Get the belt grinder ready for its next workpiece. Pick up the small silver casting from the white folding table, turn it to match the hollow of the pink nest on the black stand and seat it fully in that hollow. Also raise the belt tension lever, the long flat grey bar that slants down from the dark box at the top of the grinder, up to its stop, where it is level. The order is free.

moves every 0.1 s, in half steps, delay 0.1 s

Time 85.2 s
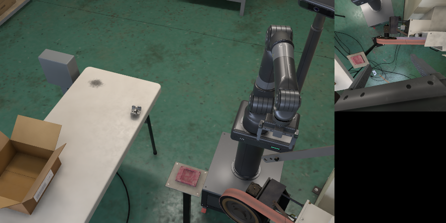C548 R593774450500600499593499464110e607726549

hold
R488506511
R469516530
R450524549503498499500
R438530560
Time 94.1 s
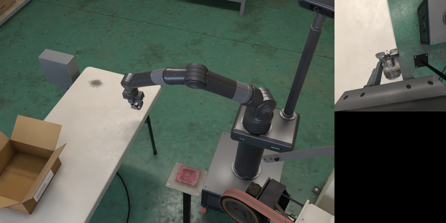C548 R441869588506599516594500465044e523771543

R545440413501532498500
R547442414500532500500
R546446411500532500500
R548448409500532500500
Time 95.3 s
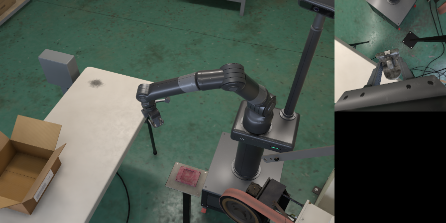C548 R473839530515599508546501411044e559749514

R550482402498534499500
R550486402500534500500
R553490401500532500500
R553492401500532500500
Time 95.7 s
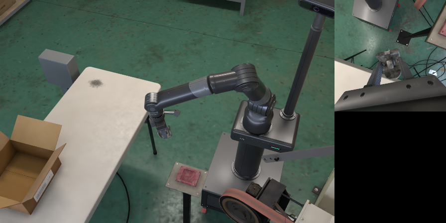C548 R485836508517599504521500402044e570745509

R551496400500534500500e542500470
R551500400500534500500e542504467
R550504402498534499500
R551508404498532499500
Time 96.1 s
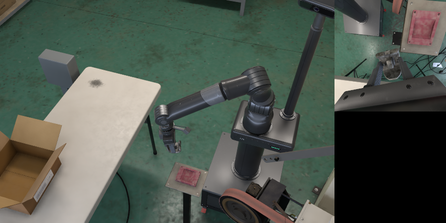C548 R496835486517599500496500400044e580745504

R549508408500530500500
R545508413500530500500
R538506425500526500500
R529504443500520500500
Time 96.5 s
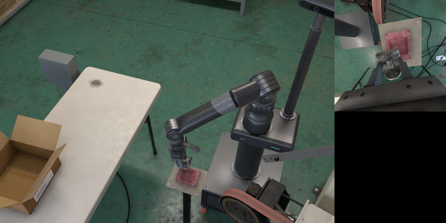C548 R507837466517598495473500404044e587746498

R515500469
R506498490
hold
R500498500
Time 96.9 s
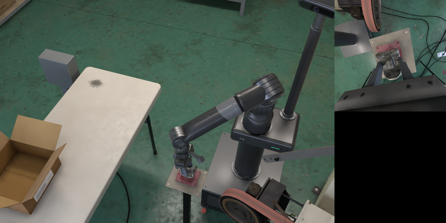C548 R511838458516598494464500407044e590747496

hold
hold
R499510502
R497524501
R497530501e497512486
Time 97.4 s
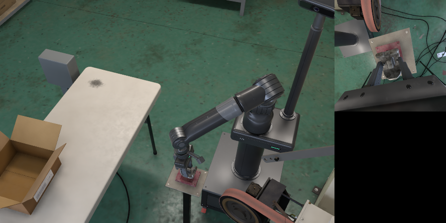C548 R511840458517598494465500406044e590748495

R499526502499502502500e499510487
R499520502
R500514500
R500510500
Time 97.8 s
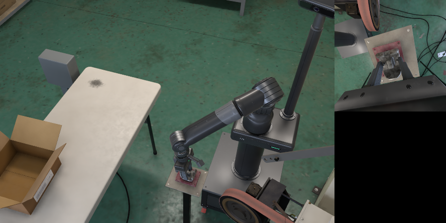C548 R511846458516598493464499407044e589750493

R499508502
R499504502
hold
hold
R502502501500500500522
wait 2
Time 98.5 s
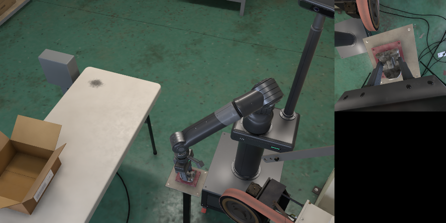C548 R511848458516599493464499407044e589750492

hold
hold
hold
hold
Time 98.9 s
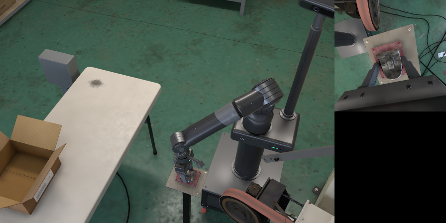C548 R511848458516598493464499407064e589750492

hold
hold
hold
R497466501
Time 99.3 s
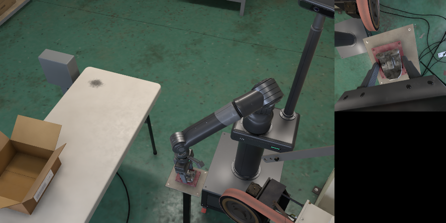C548 R511848458516599493464499407066e589750492

R497432501499500497500
R509412496493502489500
R525412490489502479500
R538420484485504472500e493482531
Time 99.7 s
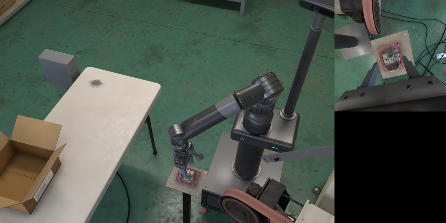C548 R512833458521597490463498407066e589747497

R546432479482504468500e491486525
R548442480481504467500e490488524
R549448481481506467500
R549452479481506467500
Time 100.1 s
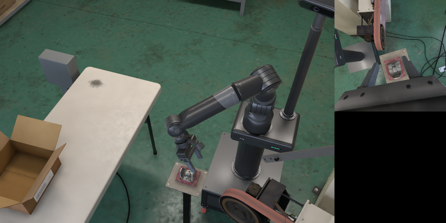C548 R522819454542588477460496409066e588743503

R549452479481504467500
R551454480482504465500
R548454480482506465500
R548456480481506467500
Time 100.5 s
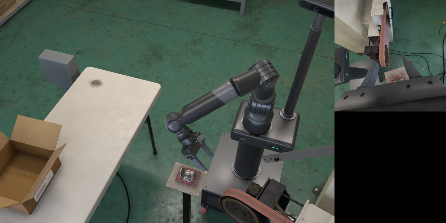C548 R533809450561571465455494411066e586741508

R548456480481504467500
R547456482481504467500
R547458482482504468500
R545458481482506468500e496490526
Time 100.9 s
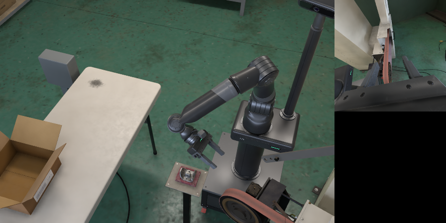C548 R542800446573551455451494413066e586739512

R545456481481506467500e495488527
R544454483481504467500e496490528
R545456481481504467500e498490525
R543456484481506467500
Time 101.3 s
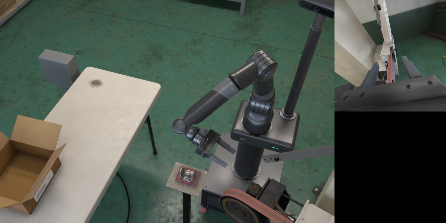C548 R552791442581525447447495416066e585736517

R543456484481504467500
R543456484482504468500
R541456483482504468500
R541456483481506467500
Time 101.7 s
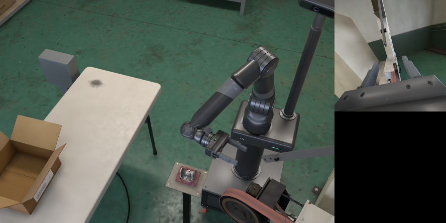C548 R563780439582494443442498418066e587735521

R537460486484506469500
R523476493490502482500
R508492498
R500498500498500499500
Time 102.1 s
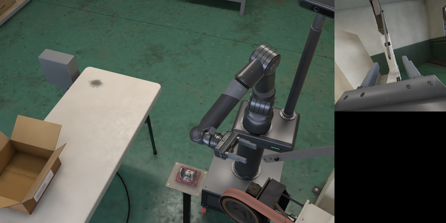C548 R569773436577474442440500420066e589734523

hold
R504498498500500500466
R526486485
R550474473
R562472461
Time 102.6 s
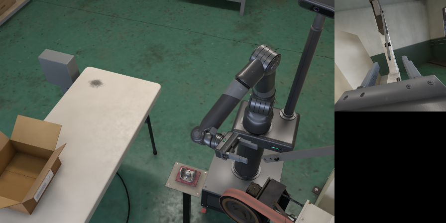C548 R571772435577474442440500420066e590733523

R560478457
R549482463
R536488473
R520494487
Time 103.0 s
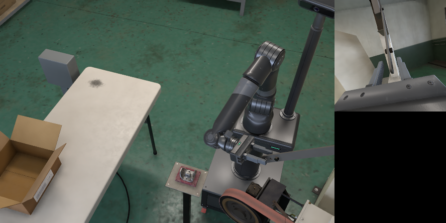C548 R584767427577474442440500420033e595732526

R508498495
hold
R498500499500500500468
hold
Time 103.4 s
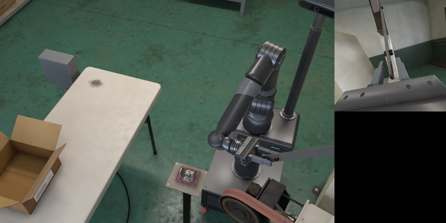C548 R586766425577474442440500420032e595731526

hold
hold
hold
hold
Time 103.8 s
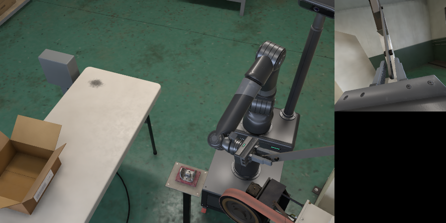C548 R586766425577474442440500420025e595731526

hold
hold
R500498500
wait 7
R483478513505500503504
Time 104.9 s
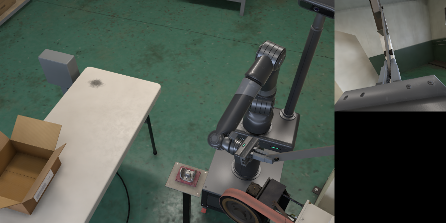C548 R586766425577474442440499420006e595731526

R465456525510500511500
R449432536512500515500
R444416540512500515500
R444404540513500513500
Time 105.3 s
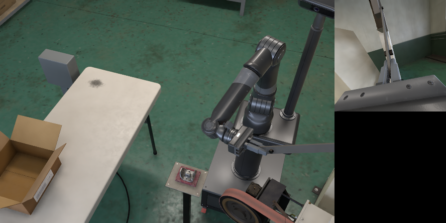C548 R579757430580487441440499420006e596730533

R449402536512500515500
R455398531512500515500
R460396527514500516500
R466394521514500516500
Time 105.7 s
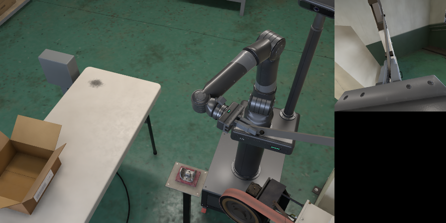C548 R569738438580505440440500420006e597728540

R470392517514500516500
R476392511512500515500
R480396506512500515500
R485408502509502513500
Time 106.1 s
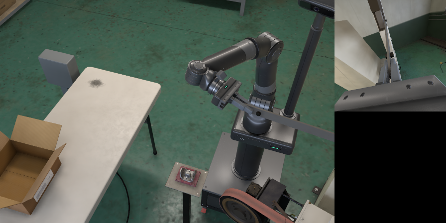C548 R564719442579522442441500419006e594729537

R489424498508500510500
R492438497507500507500
R493452496505500503500
R493472496
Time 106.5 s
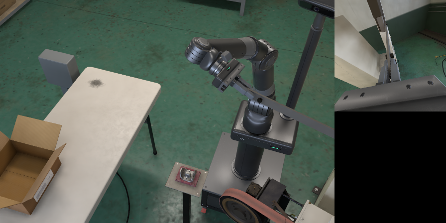C548 R563702443575536445441500419006e587732529

hold
R493488496500500500500
hold
hold
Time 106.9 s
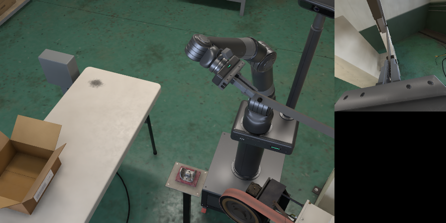C548 R563700443575536445441500420006e586733527

R494492494499500497524
hold
hold
hold
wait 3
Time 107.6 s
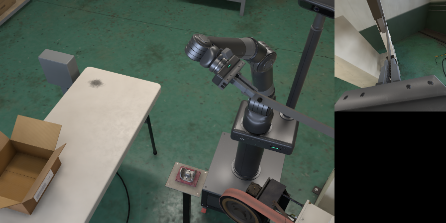C548 R563699443575536445441500420006e585733527

hold
R498498499500500500500
hold
R496502502498500499500
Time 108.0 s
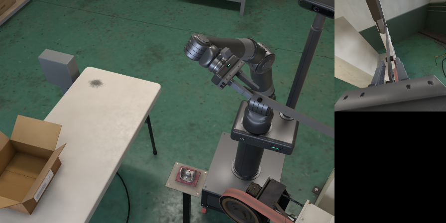C548 R562698443575536444440500420030e584733526

R479510515496500495500
R458518533494500491500
R443522545493500489500e483496532
R437522548493500489500e469498542
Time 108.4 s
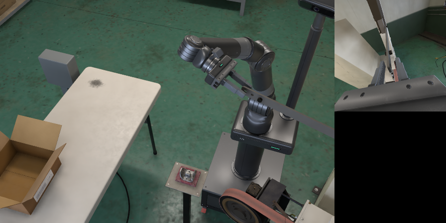C548 R556701447576530443440500420030e584733528

R435522551490500489500e462500545
R436520549490500489500e461502544
R440520547493500489500e458506540
R448516538495500490500e463508533
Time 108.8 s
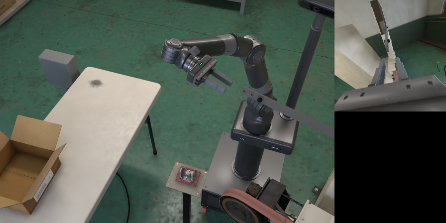C548 R542706458579519441440500420030e577733538

R464512527494500494500e473506523
R484506514
hold
hold
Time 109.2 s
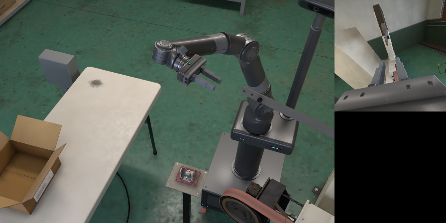C548 R535708463579514441440500420030e572734543

hold
hold
hold
hold
